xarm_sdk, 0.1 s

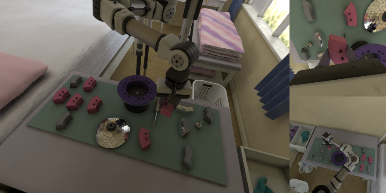R 732 131 180, 0 0 -100, 22 -98 0, 45. Base. Camera 1069 97 604, -64 -12 -76, -26 96 7
arm.set_servo_cartesian([732.1, 131.3, 180.5, -179.8, -0.1, 12.7])
arm.set_gripper_position(344)
base.move(0.0, 0.0, 0.0)

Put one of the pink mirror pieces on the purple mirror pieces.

arm.set_servo_cartesian([689.5, 115.4, 186.5, -179.8, 0.4, 17.2])
arm.set_gripper_position(326)
base.move(0.0, -0.1, 0.0)
